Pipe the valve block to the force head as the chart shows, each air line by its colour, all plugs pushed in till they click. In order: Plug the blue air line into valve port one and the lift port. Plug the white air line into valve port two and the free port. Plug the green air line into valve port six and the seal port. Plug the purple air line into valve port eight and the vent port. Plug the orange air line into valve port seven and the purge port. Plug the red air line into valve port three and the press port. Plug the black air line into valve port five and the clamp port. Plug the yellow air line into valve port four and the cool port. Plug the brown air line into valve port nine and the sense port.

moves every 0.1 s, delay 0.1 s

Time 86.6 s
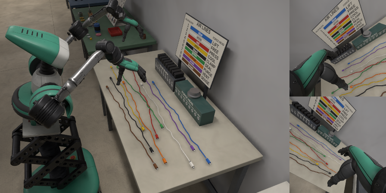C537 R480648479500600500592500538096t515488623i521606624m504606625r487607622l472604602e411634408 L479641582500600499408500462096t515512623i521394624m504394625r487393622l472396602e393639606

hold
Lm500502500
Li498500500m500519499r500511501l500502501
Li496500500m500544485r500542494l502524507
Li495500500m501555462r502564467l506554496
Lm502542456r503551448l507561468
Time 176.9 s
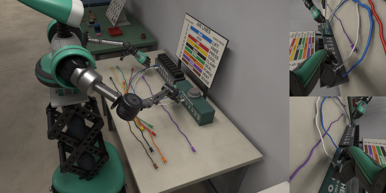C537 R545723539561578516473501596011t518529606i518565608m507544574r490540566l479539560e479660440 L499724644554575538444499583011t518471606i518435608m507457574r490459566l479461560e379666642

R479500484501513496500 L475503507501482497500e473495501
R481502483500514496500 L476502507501482498500e473507493
R482502482500515496500 L476502508501481498500
R483502481500515496500 L477501509502480498500
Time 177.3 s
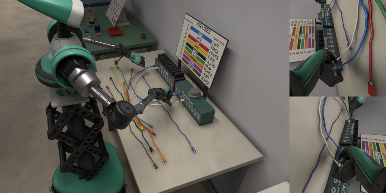C537 R536723532567574505492501600010t518529606i518565608m507544574r490540566l479539560e470665432 L489725647545573552424500565011t518471606i518435608m507457574r490459566l479461560e368667640

R482502481500514496500 L476502510502480499500
R482502481499514496500 L476502511503479499500
R482502482499514496500 L475503511503479499500
R482503482499515496500 L475503510503479500500
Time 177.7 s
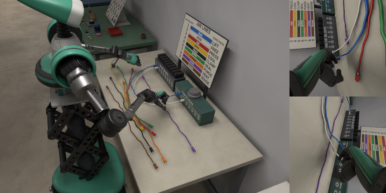C537 R528724523570571491513500599010t518529606i518565608m507544574r490540566l479539560e462670427 L478726652530570565409501541011t518471606i518435608m507457574r490459566l479461560e358678629

R482503482499515496500 L475503510503480500500
R481503482499514498500 L475503510503480500500
R481503482499514499500 L475503510502480500500
R482503482500514501500 L476503509500479501500
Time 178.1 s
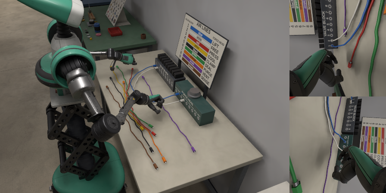C537 R521725515569568476533500594010t518529606i518565608m507544574r490540566l479539560e455672424 L467727656511567573401501514011t518471606i518435608m507457574r490459566l479461560e354687616

R482504483501514503500 L476504509499479501500
R483504483502514504500 L476505509497480501500
R484504484502513506500 L477505509495481500500
R486504485503512507500 L478505508492482499500
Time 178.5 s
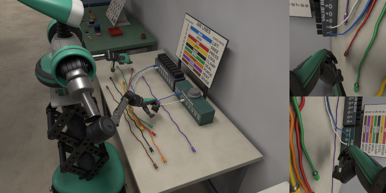C537 R513727507560572465551500586010t518529606i518565608m507544574r490540566l479539560e451673422 L456728660491570571401501486011t518471606i518435608m507457574r490459566l479461560e353692607

R486504487505511508500 L479505508491483499500
R487504487506510508500 L480505508490484498500
R488503488506510507500 L481505508489484497500
R489503489505509507500 L481504507490485496500
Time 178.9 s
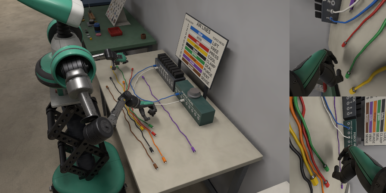C537 R507729501545581463564500577010t518529606i518565608m507544574r490540566l479539560e449671419 L446731662477579557407501462011t518471606i518435608m507457574r490459566l479461560e354694602

R491502491505507505500 L483504506491487496500
R493502493503505504500 L488503505493490497500
R496501495502503503500 L492502503496494498500
L496501501498497499500
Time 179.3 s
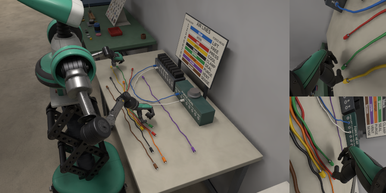C537 R503730498536586464570501571010t518529606i518565608m507544574r490540566l479539560e448668417 L440733664473586543415500447011t518471606i518435608m507457574r490459566l479461560e354695599

L499500500
hold
hold
hold
R501500502500498499500t499496500i499504500
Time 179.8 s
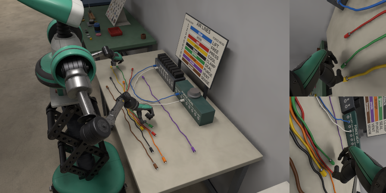C537 R503731498535587464571501571010t518529606i518565608m507544574r490540566l479539560e448668417 L439733664473587542416500446011t518471606i518435608m507457574r490459566l479461560e354695599

R503500504501495499500t499490501i499510500
R504500505t498488502i498514502
R504500505t497484510i498517511
R503500505t498485515i499514517
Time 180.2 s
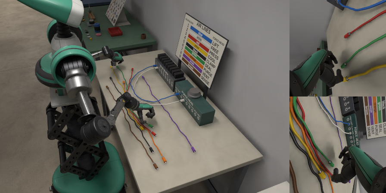C537 R504731500537586466568500574030t516517610i515579612m507544574r490540566l479539560e449668417 L439733664473587542416500446011t518471606i518435608m507457574r490459566l479461560e354695599

R503500505t500487514
R503500505t502493508
R503500505i500502502
R503500505t502499501
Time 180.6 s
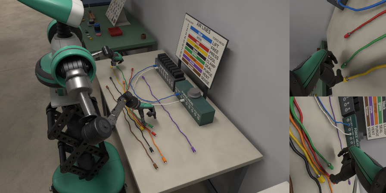C537 R506731502537586466568500574048t516504624i515589625m507544574r490540566l479539560e449671419 L439733664473587542416500446011t518471606i518435608m507457574r490459566l479461560e354695599

R503500505t501499500i500502500
R504500505t498499500
R504500505
R504499505
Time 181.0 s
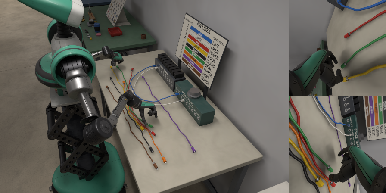C537 R507731504537586466568500574049t516503624i515591625m507544574r490540566l479539560e450672420 L439733664473587542416500446011t518471606i518435608m507457574r490459566l479461560e354695599

R503499505
R503500505
R503500505
R504500505
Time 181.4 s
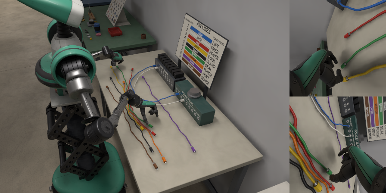C537 R509731506537586466568500574050t515503624i515591625m507544574r490540566l479539560e450675423 L439733664473587542416500446011t518471606i518435608m507457574r490459566l479461560e354695599

R503501505
R502504503
R500508501
R500509500
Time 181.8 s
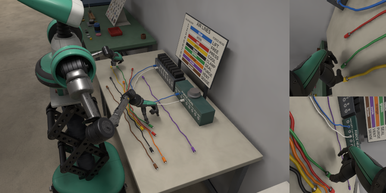C537 R510732507537586466568500574050t515503624i515591625m507544574r490540566l479539560e451676425 L439733664473587542416500446011t518471606i518435608m507457574r490459566l479461560e354695599

R500509500
R500506500
R501504501
R503503503
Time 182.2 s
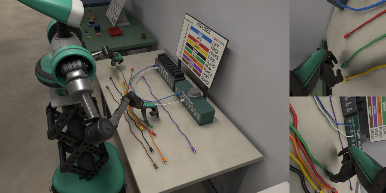C537 R510735508537586466568500574050t514502624i515591625m507544574r490540566l479539560e450678425 L439733664473587542416500446011t518471606i518435608m507457574r490459566l479461560e354695599

R504503504
R505503505t502502500
R505502505t501501500
R505501505
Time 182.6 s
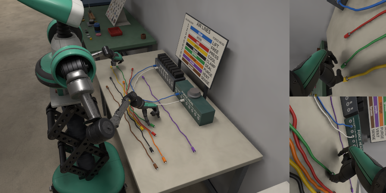C537 R512736509537586466568500574050t515503624i515591625m507544574r490540566l479539560e451679428 L439733664473587542416500446011t518471606i518435608m507457574r490459566l479461560e354695599

R504499504
R502492502
R499485498t500501499i500497496
R489483482t500505494i500491487
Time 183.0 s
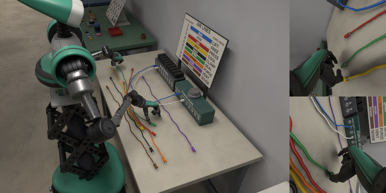C537 R512734511537586466568499574049t515503624i515591625m507544574r490540566l479539560e451680428 L439733664473587542416500446011t518471606i518435608m507457574r490459566l479461560e354695599

R481486468t501511486i501488483
R484495474t501511484i501490487
R493503490t501510488i501490494e500489492
R499506499t501511494i501490499e502499500
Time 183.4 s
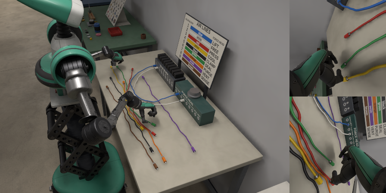C537 R507731501537587467568499574029t517516608i516575608m507544574r490540566l479539560e449670419 L439733664473587542416500446011t518471606i518435608m507457574r490459566l479461560e354695599

Rt501510498
Rt501510499i501495500
R500499500t499499500i500499499
Rt499498499i500497498m500499499r500500499l500500499
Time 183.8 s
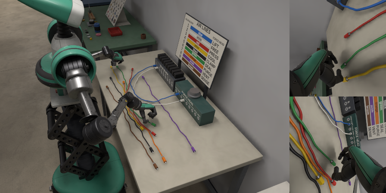C537 R507732501537586466568500574014t517527606i517567608m507544574r490540566l479539560e450670419 L439733664473587542416500446011t518471606i518435608m507457574r490459566l479461560e354696599

Rt500497500i500498500m500500501r499500500l500499500
Rt501503500m500500501
Rr500500501
Rt500504500
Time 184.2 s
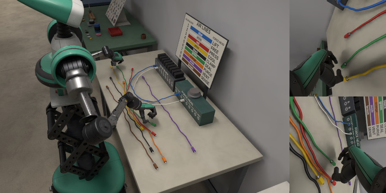C537 R507732501537586466568500574014t517526606i517565608m507544574r490540566l478538560e450670419 L439733664473587542416500446011t518471606i518435608m507457574r490459566l479461560e354696599

Rt500502499i501497499m500500499r500500499l501501499
Rt500501500i500499500m499500500r500500499l500501500
Rt500501499i500498499
Rt500501501i499501501r500500501
hold
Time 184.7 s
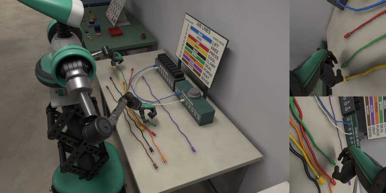C537 R507732501537587466568500574010t517529607i518564608m506544574r490540566l478539560e450670419 L439733664473587542416500446011t518471606i518435608m507457574r490459566l479461560e354696599

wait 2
R501502501498499498500t500501500i500499500 L502502500503501501500
R502505502495497496500 L504505499506502503500t500497499i500503499m500500499l500500499
R502508503493496493500 L505509498509503505500t500499500i500501500m499500500l500501500
R502510502492496491500 L506511498511504506500t500498499i500502499m500500499l500500499
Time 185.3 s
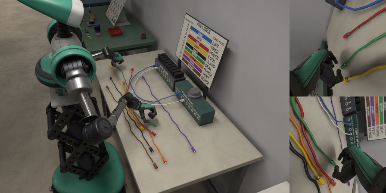C537 R508733502541583464566500575009t517530607i518564608m506544574r490540566l478539560e449673421 L440734664471583547415500447009t518470606i518436608m507457574r490459566l479461559e354696599

R502513502493496492500 L506513498509503506500t500500501i500500501m500500501l500500501e504501501
R502514501495497494500 L504513498507502504500
R501514501497498496500 L502514499504501502500
R499513501 L501514499
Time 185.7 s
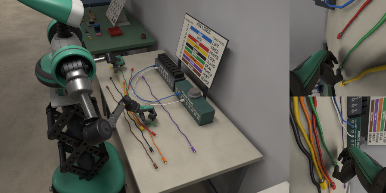C537 R509738502552575459562500578009t517530607i518564608m506544574r490540566l478539560e448677424 L442739664468575558413500451008t518470607i518436608m506457575r490459566l478461560e356697598

R499509500 L500508499i500500499
hold
hold
hold
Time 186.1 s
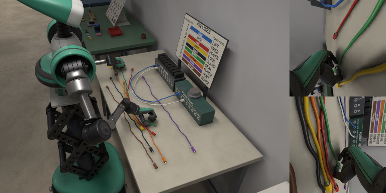C537 R509740502553574459562500579009t517530607i518564608m506544574r490540566l478539560e447678424 L442742664468574558413500451008t517469606i518436608m506457575r490459566l478461560e356697598

Rt501500500 Lt501501500
Lt501502500
hold
Ri500501500
Rt500503500i500497500 L500501501t500499501i500502501
R499501500t500505500i500495500 L500500502t500496501i500505501
R499500500 L500500503
Ri501495500 Lt501496500i501505500
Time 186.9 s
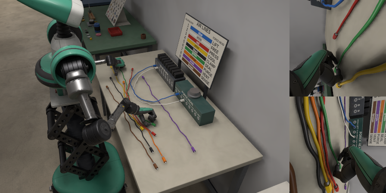C537 R509740503553574459562500579003t517534606i518561608m506544574r490540566l478539560e447678424 L442742664468575558413500451004t517467607i518440608m506457575r490459566l478461560e356697598

Ri500495500 Li501505500
Rt500501500i500495500 Li501505500
Rt500502500i500495500 Lt500498500i500505500
Rt500503500i500497500 Lt500502500i500501500
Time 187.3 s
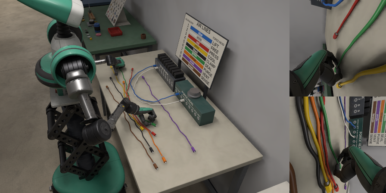C537 R509740503553574459562500579000t517535607i518557608m506544574r490540566l478539560e447678424 L442742664468575558413501451000t518465606i519444608m506457575r490459566l478461560e356697598

Rt501501498i501498498r500500499l501500499 Lt500498498i500503498m500500499r500500499l501500499
Rt501504497i501495497m501500497r500500497l501500498 Lt501495497i501505497m500500497r500500497l501500497
Rt501506495i501492495l501500497 Lt501492496i502507496
Ri501493496m500500497r500500497 Lm500500497r500500497l501500497
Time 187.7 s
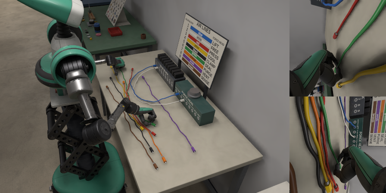C537 R509740503553574459562500579000t518535606i519557607m506544572r490540564l479539558e447678424 L442742664468575558413500451000t518465606i519444608m506457572r490459563l479461558e356697598

R500499500t501508496i502492496m500500497r500500497l501500497 L500499500i502508496m500500497r500500497l501500497
R499494501m500500497r500500497 L501490498t501492497m500500497
R499487501t501506497i501493497m500500497r500500497l500500498 L504481495500501500500m500500497r500500497l500500498
R501481501500499500500t500504499i500495498m500500497r500500497l500500498 L514477487500505499500t500493497i499507496m500500497r500499497l500500498
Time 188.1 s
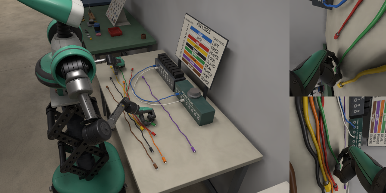C537 R508738503553574459562500579000t518535606i519556608m506544568r490540561l479540555e447677424 L443738663468575558413500451000t518465606i521445608m506457569r490460560l479461555e356697598

R505479498500497501500t500503499i500496498m500500497l500500498 L525479479499510499500t500496498i498505497m500500497l500500498
R516483493500495501500m500500497r500501498l500501498 L534485473499514500500t500497499i499505498m500500497r500499498l500499498
R526489488501493501500t501504498m500501498 L540490469499516500500m500499498r500499499
R532493485501492501500r500502499l500501499 L542493467498518499500
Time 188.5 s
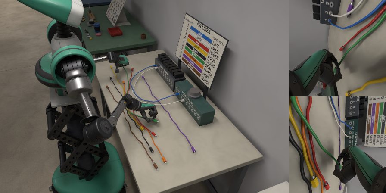C537 R514731500554575462556501583000t517535606i519556608m506544565r490541558l479540553e450671420 L456732653479576562405500468000t517465606i519445609m507456565r490459558l479460552e360697601

R533493484501491501500t501505498i501495498 L542493468498519499500t501495498i501505497l500499500
R533494485501490502500t501506497i501494497m500500499r499501499l500501499 L538494471498519500500
R533494487501489502500r499501499 L534495473499518500500t501494497i501506496m500500499r499499499
R531495490501488502500t501508497i501493496 L530496476499518499500t501493497i501507496l500499499
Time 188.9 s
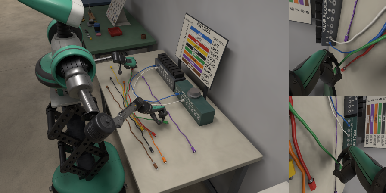C537 R528729495558576471544501590000t518535606i519556608m506545564r490542557l478541552e454661416 L473729641496577564400500494000t517465607i519445608m507456565r490458557l478459552e368698605

R528496493501488502500t501508496i502492495m500501499r500501499 L528497478498519499500m500499498
R524497496501488502500t501509496 L525498481498519500500t501491496i502508495r500499499
R520497500501487502500i501491495 L523498483499519500500i502509495
R518497502501487501500 L522498484499519500500
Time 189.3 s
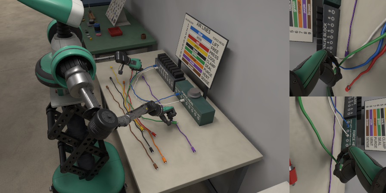C537 R539728494560578482527501596000t518536606i520556608m506545563r490543556l478542551e458656416 L485728632513578561402500521000t517465607i519445609m507455563r490457556l478458551e372696611

R516497504501487501500 L521499484499519500500t501491495
R514498506500487502500 L520499485498519500500
R513498507500487502500 L519499485498519500500
R511499508500487501500 L519499486499519500500
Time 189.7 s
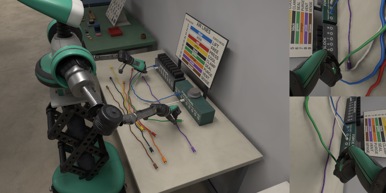C537 R545727496561579493509501600000t518535607i518556608m506545563r490543556l478542551e463653419 L495728625529579555411500546000t517465607i520445609m507455563r490457556l478458551e377691619

R510499509500487501500 L519499486499519500500
R510499509500487501500t500507496i501493496l500500499e513498510 L519499485499519500500
R511499510501487502500t500504498i501495498 L519499485499519500500
R511500510501486502500m500499501l501500500 L519499486499519501500
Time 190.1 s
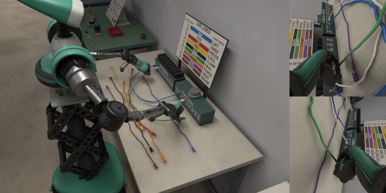C537 R550726500560580504491502600000t517535607i518556609m506545563r490543556l478542551e469653423 L503728619542579545427500569000t517465606i520445609m507455563r490457556l478458551e385686626

R510500510500486502500r500500501l501500501 L520498486499519501500
R511501510500487502500i501495497 L521500486499518501500
R511502510500488502500m500500501 L521501487498518501500
R511505509500491503500 L521504488498517502500
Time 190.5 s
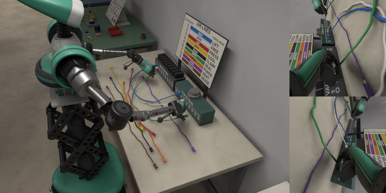C537 R555727505556581515472501596000t517535607i519555609m506544564r490543557l478542552e473658430 L513728612550581531448499585000t517465606i520445609m507455563r490457556l478458551e395682628

R511507507499493504500 L521507489498515503500
R509508505498495504500 L517509492498512504500t501492496i501508495
R506506504499497503500 L512508495498508504500t501491496i501509495
R502503502 L506504498t501492496i501508495
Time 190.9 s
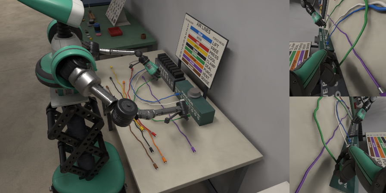C537 R558730507550584518465501594000t517535607i519555609m506545564r490543557l478542552e477661438 L520732609551584520464500593000t517465606i520445609m507455563r490457556l478458551e407681625

Lt501495498i500506497
Li500505497m500500501
Lm500501501r500501501
Ll501500501
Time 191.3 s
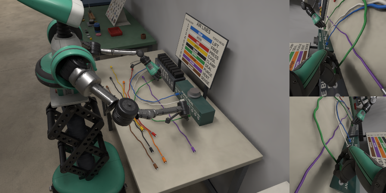C537 R558730508550585518465501594000t517535607i519555609m506545564r490543557l478542552e477662438 L520732608550584519464500593000t517465607i519445609m507455563r490457556l478458551e408681624

Lm500501501
L500500500
hold
R501500500 L501500500
R505500501499499500500 L504500502500501501500
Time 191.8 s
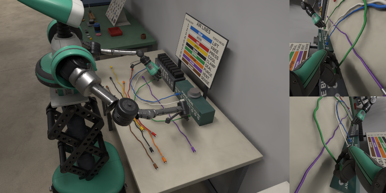C537 R559730507550585518465501594000t517535607i519555609m506545564r490543557l478542552e477662438 L520732608550584519464500593000t517465607i519445609m507456564r490458557l479458552e408681624

R509499503499498501500 L508501503
R512499505 L511501505500500502500
R511500505500499501500 L511501504
R509499504500499501500 L510500504
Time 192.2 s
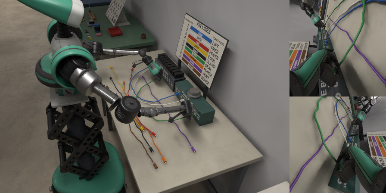C537 R563730509549585518463501593000t517535607i519555609m506545564r490543557l479542552e480662444 L524733610548585519465500594000t517465607i519445609m507456564r490458557l479458552e413680622

R508499503 L508499503
R508499502 L507498503
R507499502 L507498504500500500500
R506498501t500506497i501494497
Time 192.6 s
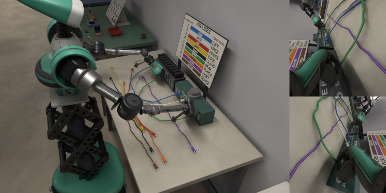C537 R565730510548586519462501593000t518535607i519555608m506545564r490543557l479542552e482663449 L527732611548586518465500594000t518465607i519445609m507456564r490458557l479458552e416679621

Rt500507497m500500499r500500499 Lt500494497i501507496
Rt500508497i501493496 Lt500493497m500499499r500499499l500500499
Rt500508496i501492495 Lt500492496i501508495
Rt500509496i502491495l500500499 Lt500491496i501509495
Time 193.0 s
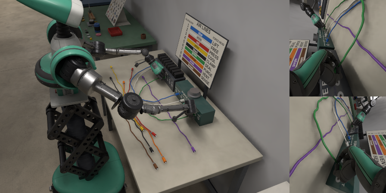C537 R566730510548586519462501592000t518535607i518556608m506545563r490543557l479542552e482663449 L527732611548586518465500594000t518465606i519445609m507455564r490457557l478458551e417679621

Rt500510495 Lt501490495r500500499
hold
Rm500501499 Lm500500499
hold
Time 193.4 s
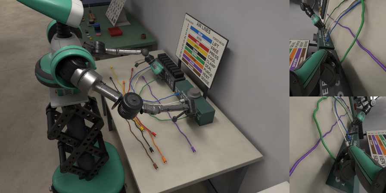C537 R566730510548586519462501593000t519535607i519556609m506545563r490543556l478542551e482663450 L527732611548586518465500594000t518465606i519445609m507455563r490457556l478458551e417679621

R505499502500500499500 L504499504500500499500
R507499502500500498500 L506499505501500498500
R510499503501500497500 L508499506501499497500
R513499503502501497500 L510499507501499497500
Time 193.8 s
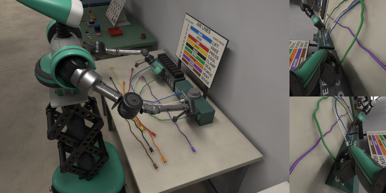C537 R567730510550585519462502592000t519536606i520556608m506546563r490543556l478542551e482663450 L528732611550585519466500594000t518465606i519445608m507455562r490457556l478458551e417679620

R514499503501501497500 L511499508501499497500
R514499503 L512499508501499497500
R513498502501501498500
R512497502501501498500
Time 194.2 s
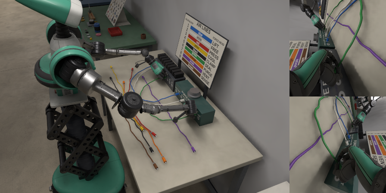C537 R568730511551583520461501592000t519536606i520556608m506546563r490543556l478542551e482664452 L529732611552583519466500594000t519465606i519445608m507455562r490457556l478458551e417679620

R509498501 L505499505
R505498500 L502500503
R501499500e499496492 L499500501
R497500499 L497501500
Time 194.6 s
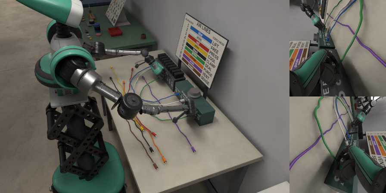C537 R568730511552583520462502592000t519536606i520556608m506546563r490543556l478542551e482663449 L529732611553583520465500594000t518465607i518445609m507455562r490457556l478458551e416679620

R497500499 L497501500
Lt500492496i502509495
Rt500506497i501493496r500501499 Lt500491495i502510494
Rt500504498i500495497 Lt501491495
Rm500499501r500500501l500500501
hold
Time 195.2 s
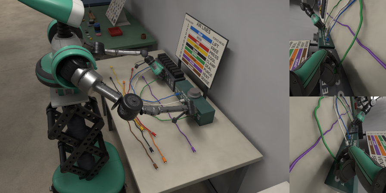C537 R567731511552583520462502593000t518536606i518556609m506545563r490543556l478542551e481663448 L528733612552583520465500594000t517465607i518445609m507455562r490457556l478458551e415680621

Rm500499502 L498499499
hold
Ri501494497
Rt500502499i500498498m500500502r500499502l501499502 L499499500t501495497i501505496m500501503r500501502l500501501
R499498499t500497500i500504499m500498504r500498504l500499503 Lt501501500i500497498m500502507r500501504l501502505
